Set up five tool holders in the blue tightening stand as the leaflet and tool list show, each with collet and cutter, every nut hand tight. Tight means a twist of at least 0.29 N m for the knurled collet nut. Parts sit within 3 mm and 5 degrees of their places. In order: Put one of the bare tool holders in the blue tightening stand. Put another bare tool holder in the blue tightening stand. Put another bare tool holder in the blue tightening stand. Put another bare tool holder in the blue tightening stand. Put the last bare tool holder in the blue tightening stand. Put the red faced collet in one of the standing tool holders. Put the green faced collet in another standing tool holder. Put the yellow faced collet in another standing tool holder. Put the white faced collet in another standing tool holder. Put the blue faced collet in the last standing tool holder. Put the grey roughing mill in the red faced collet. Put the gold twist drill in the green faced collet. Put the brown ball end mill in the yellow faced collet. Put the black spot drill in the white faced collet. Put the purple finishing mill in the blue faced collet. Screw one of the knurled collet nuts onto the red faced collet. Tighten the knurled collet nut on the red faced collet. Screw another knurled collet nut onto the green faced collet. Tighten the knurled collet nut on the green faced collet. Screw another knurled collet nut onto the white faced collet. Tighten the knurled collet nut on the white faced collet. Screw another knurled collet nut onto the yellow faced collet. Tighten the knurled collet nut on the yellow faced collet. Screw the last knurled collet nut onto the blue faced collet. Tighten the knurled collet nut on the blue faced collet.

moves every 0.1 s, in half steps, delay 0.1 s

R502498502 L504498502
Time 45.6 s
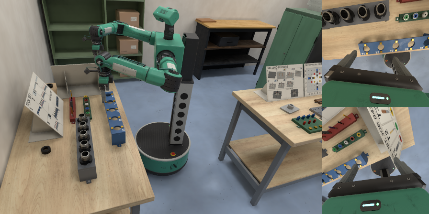C534 R396664640500600500498500600110e422623728 L434666521500600499497501600110e524625500

B500502501
B500507503
B500515505
B499522507
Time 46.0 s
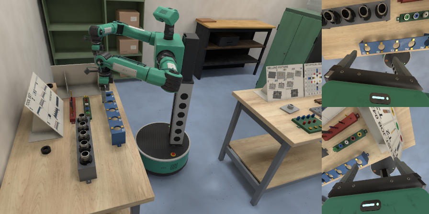C534 R396664638500600500498500600110e422623727 L435666519500600499497501600110e524625499

B499529510
B498536513
B498543514
B498548516
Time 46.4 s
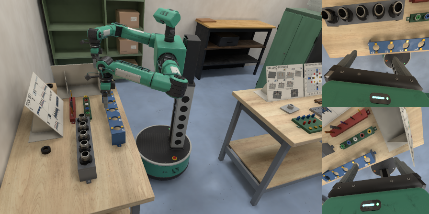C534 R398664619500600500494500600110e421623711 L440666502500600499493501600110e530625487

B498553518
B497557520
B497561521
B497563522
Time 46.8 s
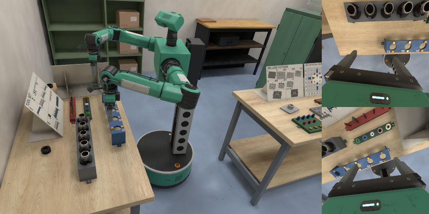C534 R402665588500600500489500599110e420623682 L451666473500600499488501599110e541625464

B497565523
B497567524
B497567523
B497566523
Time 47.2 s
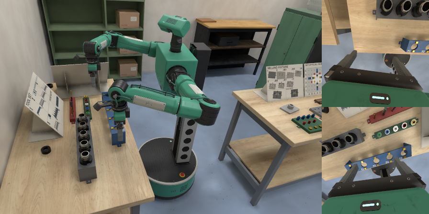C534 R410664550500600500482500598110e422623647 L467666440500600499481501598110e557625437

B497565522
B497563522
B497560521
B497556519
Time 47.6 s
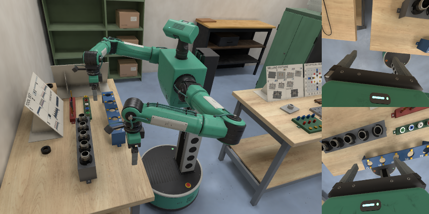C534 R420664514500600500475500597110e425623611 L484666408500600499475501597110e574625411

B497551517
B498546516
B499540514
B499533512
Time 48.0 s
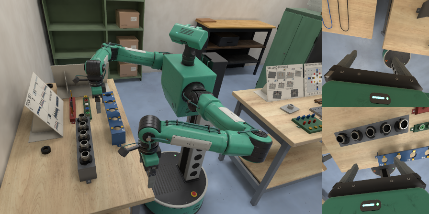C534 R430664487500600500471500596110e430623583 L499666384500600499470501595110e590625391

B499527510
R502498506 B499520507
B499512504
B500505502
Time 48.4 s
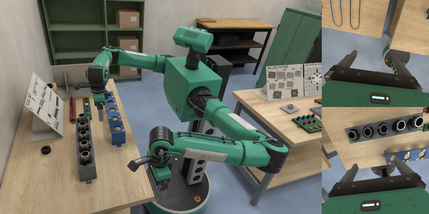C534 R435664474500600500468500595110e433623567 L507666372500600499467501594110e599625380

hold
hold
hold
hold
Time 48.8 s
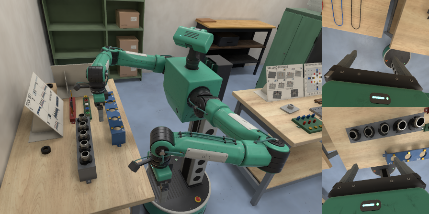C534 R435664474500600500468500595110e433623566 L507666372500600499467501594110e600625379

hold
hold
hold
R491502514500500500462
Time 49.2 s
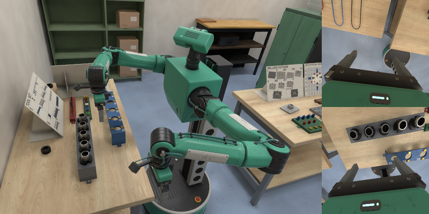C534 R435664473500600500468500595110e434623565 L508666372500600499467501594110e600625379

R481508527500502500500
R464518548500504500500
R449524565500504500500
R440528577500504500500
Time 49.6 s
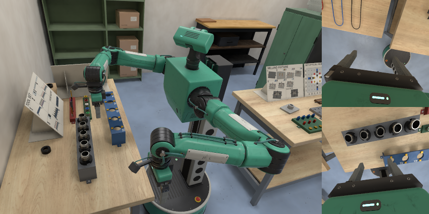C534 R429667480500600500469499595072e432625571 L508666372500600499467501594110e600625379

R436528579498506500500
R436530579500506500500
R436528579500504500500
R436530577500504500500
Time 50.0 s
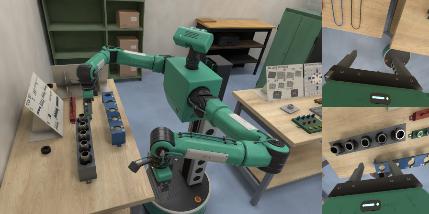C534 R415674497500600500473500596072e429630586 L508666372500600499467501594110e600625379

R436530577500506500500
R438534577500506500500
R442540573500506500500
R455554558
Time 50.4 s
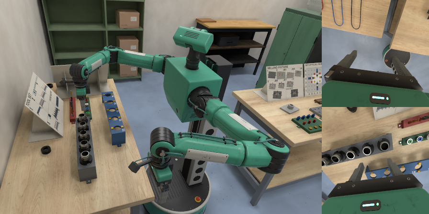C534 R401682513500600500477500597072e429635600 L508666372500600499467501594110e600625379

R470564541500504500500
R485556521
R496538508500502502500
R500524504e500506500
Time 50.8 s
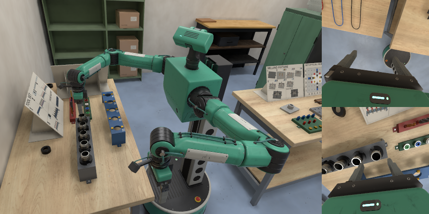C534 R395694520501600500479500598072e430641607 L507666372500600499467501594110e600625379

R502514504
R502506502
hold
hold
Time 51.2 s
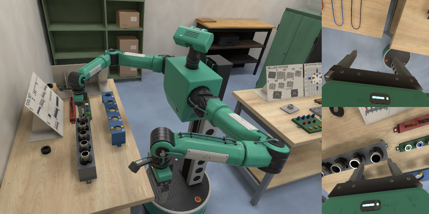C534 R395697520500600500479500598072e430642607 L508666372500600499467501594110e600625379

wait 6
R502498504
hold
hold
hold
R500508506
R498522508
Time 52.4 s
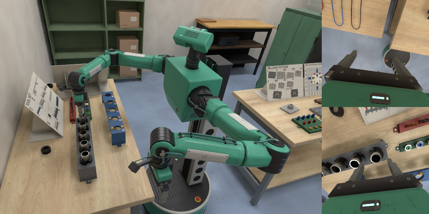C534 R395697520500600500479500598072e430642607 L508666372500600499467501594110e600625379

R498546506
R500564504
R502566502500500500500
R502554502
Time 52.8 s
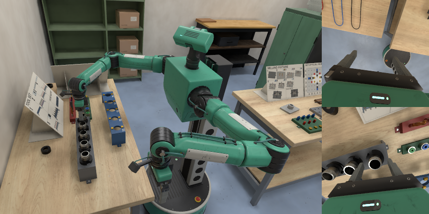C534 R395708521500600500479500598072e430646607 L508666372500600499467501594110e600625379

R502536502
R502520502
R502508502
hold
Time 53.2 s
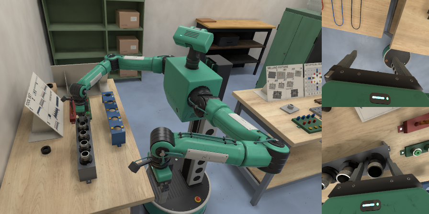C534 R395715521500600500479500598072e430651607 L508666372500600499467501594110e600625379

hold
R500498502500500500460
R500498502500500500460
R502498502500500500460
R502498504500500500490
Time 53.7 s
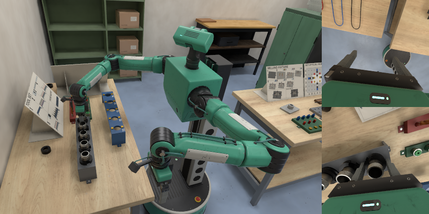C534 R395715521500600500479500598062e430651607 L508666372500600499467501594110e600625379

R502498504500500500490
R502498504500500500490
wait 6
R502484502500502500500
R502464502
R500428502500504500500
R502398502500508502500
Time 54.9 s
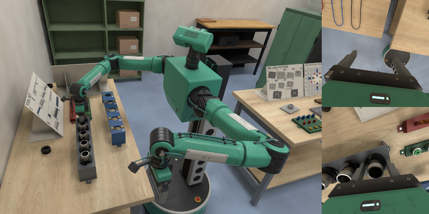C534 R395714521501600501480500598062e430650607 L507666372500600499467501594110e600625379

R502378502498510502500
R503380510498508500500
R510406539500508500500
R518438571500508502500
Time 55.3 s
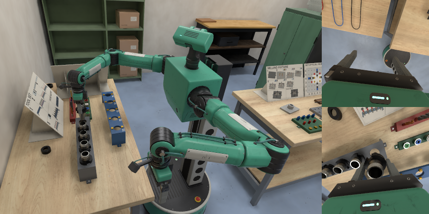C534 R395692521501600500486500599062e430640608 L507666372500600499467501594110e600625379

R525464595500508500500e524482585
R529478604500510500500
R529486606500510500500
R529486604500508500500
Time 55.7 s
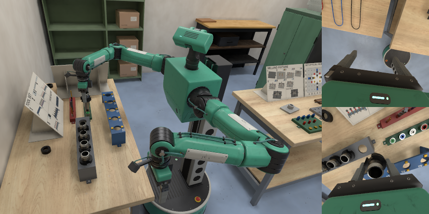C534 R400684539500600500493500600062e435637625 L507666372500600499467501594110e600626379

R529488606500508500500
R529488606500508500500
R529488606500510500500
R529488604500510500500e560500581
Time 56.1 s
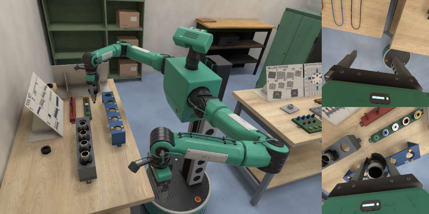C534 R406683561500600500499500600062e445638645 L507666372500600499467501594110e600625379

R531488604500508500500e564502577
R531488606500508500500e570504576
R531488606500508500500e573506570
R529490602500510500500e575506564
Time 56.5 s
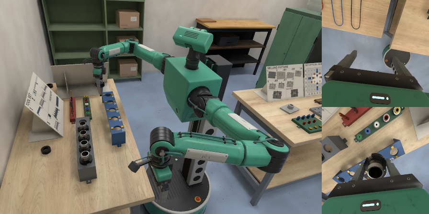C534 R412682583501600500505500600062e459639663 L507666372500600499467501594110e600625379

R525500591502508500500e569504554
R522512577502508500500
R514520547
R507522518500502500500
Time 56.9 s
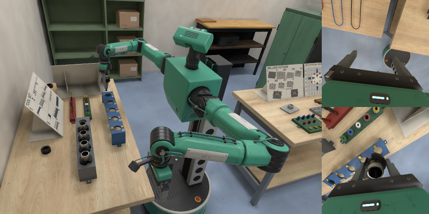C534 R417684603500600500512500599062e475640675 L508666372500600499467501594110e600625379

R504516502
R502506498
R502498500
R502496500
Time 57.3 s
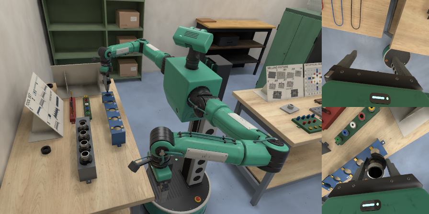C534 R418689605501600500512500599062e477641677 L507666372500600499467501594110e600625379

hold
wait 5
R504490500
R504490498
hold
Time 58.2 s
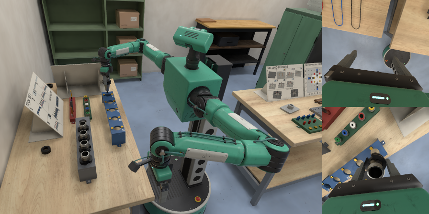C534 R418690605501600500512500599062e477641677 L507666372500600499467501594110e600625379

hold
hold
R504504498500502502500
R506520498
